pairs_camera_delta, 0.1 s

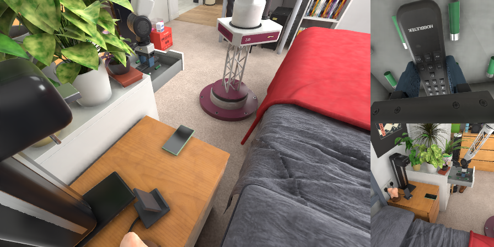R -211 -337 917, 3 68 74, -85 -37 37, 45. Camera 527, -2 -68 -74

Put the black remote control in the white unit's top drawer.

position x=-1 y=+0 z=+1 grip=-10
